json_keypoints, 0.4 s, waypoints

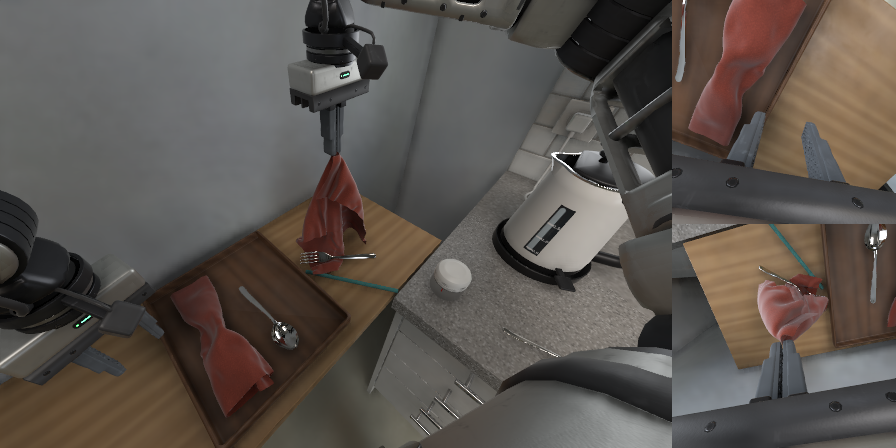R 469 -167 245, 0 0 -100, -40 92 0, 1. L 320 168 104, 0 0 -100, -62 78 0, 41. Base. Head -22 45. Camera 115 -31 443, 66 -27 -71, -37 -93 0
{"right": {"points": [468.8, -167.0, 365.5, 473.4, -177.1, 245.5, 464.9, -157.6, 245.4]}, "left": {"points": [320.5, 167.6, 223.6, 301.2, 191.8, 103.7, 339.0, 143.9, 103.5]}, "base": [0.0, 0.0, 0.000], "head": [-0.384, 0.785]}

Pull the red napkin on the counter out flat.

{"right": {"points": [474.0, -165.9, 380.1, 478.7, -176.2, 260.1, 470.0, -156.5, 260.0]}, "left": {"points": [320.6, 167.5, 223.6, 298.1, 195.7, 103.7, 342.2, 140.0, 103.4]}, "base": [0.1, 0.0, 0.000], "head": [-0.383, 0.785]}
